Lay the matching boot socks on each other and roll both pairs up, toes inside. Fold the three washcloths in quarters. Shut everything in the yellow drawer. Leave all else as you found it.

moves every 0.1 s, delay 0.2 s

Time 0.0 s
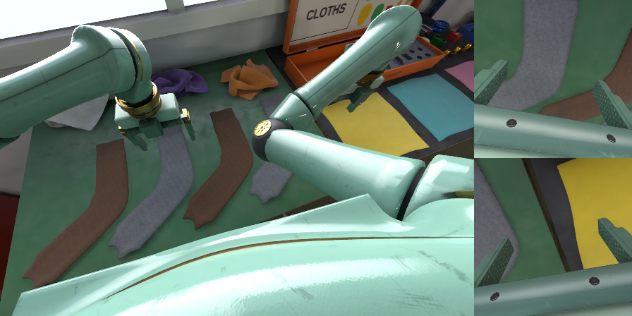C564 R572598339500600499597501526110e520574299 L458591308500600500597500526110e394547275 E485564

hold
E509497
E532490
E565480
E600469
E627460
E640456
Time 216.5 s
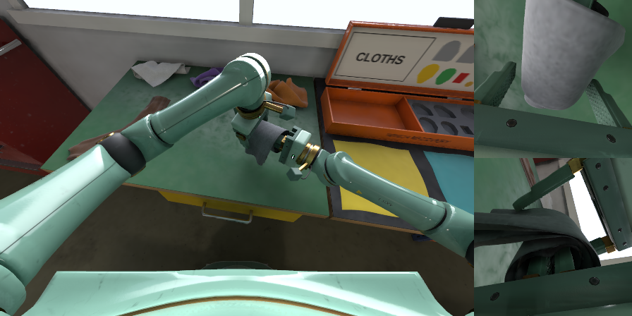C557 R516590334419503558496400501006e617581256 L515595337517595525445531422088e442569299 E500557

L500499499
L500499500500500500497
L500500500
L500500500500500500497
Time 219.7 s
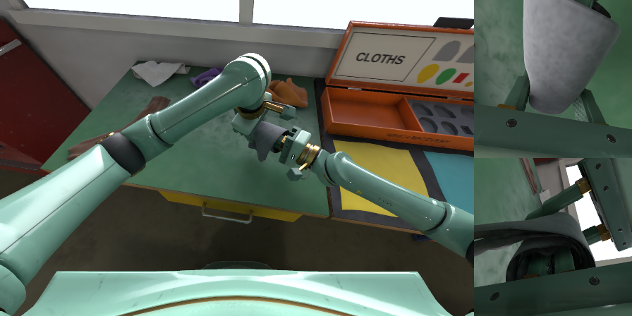C557 R516590334419503558496400501006e617581256 L515595337517595525445531422045e442569299 E500557

hold
L500500499500500500497
L500500500
hold
hold
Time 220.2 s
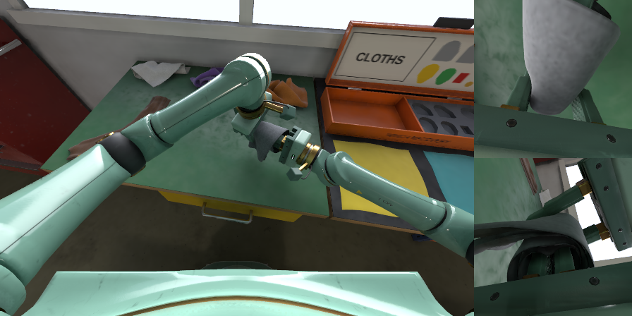C557 R516590334419503558496400501006e617581256 L515596337517595525445531422043e442569299 E500557

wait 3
R500499499499500501500
hold
hold
R499499500500500500514
hold
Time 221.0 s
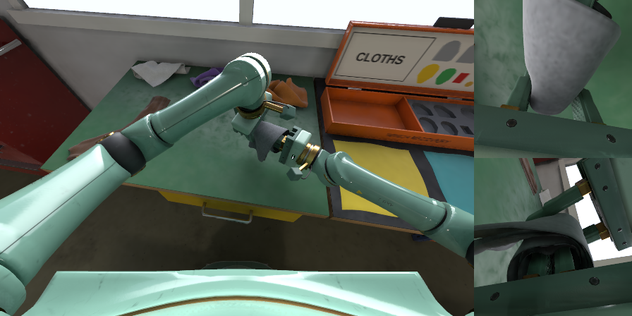C557 R516590334419503558497400501006e617581256 L515595337517595525445531422043e442569299 E500557

R499500499500500500492
hold
R500499499500500500497 L500499499500500500497
hold
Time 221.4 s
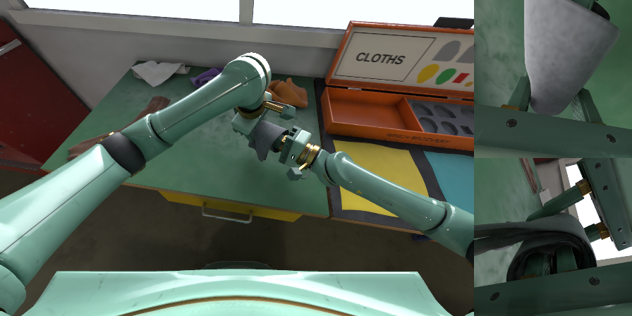C557 R516590334419504558497400501009e617581256 L515596337517595525445530422042e442569299 E500557

R499499500500500500505
R499500500500500500504 L501500500501500499497
hold
hold
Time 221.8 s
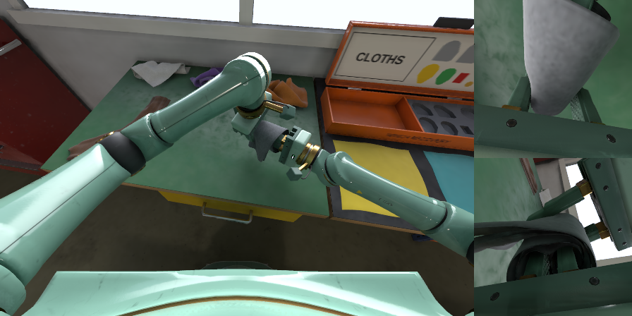C557 R516590334419504558496400501012e617581256 L515595337517595525445530422040e442569299 E500557

L500499499500500500500
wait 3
R501499499
R502499498
R503499497
